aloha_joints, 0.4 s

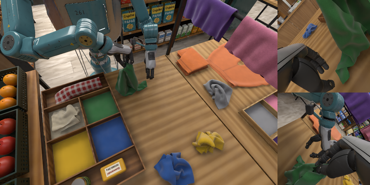R joints 72 15 -64 94 71 -66 -23, 489 68 944, 16 10 -98, 4 99 10, 0, tips 15 43 124, 23 50 125, 3 47 124. L joints 21 23 -17 117 22 -82 11, 490 198 827, 1 -1 -100, -96 27 -2, 27, tips 15 -25 124, 21 -68 125, 4 -68 125. Torso joints 275. Base. Camera 889 -71 1379, -47 26 -85, 42 91 4
[0.362, 0.401, -0.289, 2.050, 0.379, -1.439, 0.199, 0.29, 0.015, -0.025, 0.124, 0.021, -0.068, 0.125, 0.004, -0.068, 0.125, 1.253, 0.265, -1.109, 1.641, 1.237, -1.144, -0.395, 0.00, 0.015, 0.043, 0.124, 0.023, 0.050, 0.125, 0.003, 0.047, 0.124, 0.275, 0.000, 0.000, 0.000]

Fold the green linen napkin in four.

[0.337, 0.329, -0.337, 2.050, 0.202, -1.466, 0.322, 0.29, 0.015, -0.025, 0.124, 0.021, -0.068, 0.126, 0.004, -0.068, 0.125, 1.252, 0.265, -1.108, 1.641, 1.237, -1.143, -0.395, 0.00, 0.019, 0.069, 0.111, 0.019, 0.033, 0.117, 0.005, 0.041, 0.120, 0.275, 0.000, 0.000, 0.000]
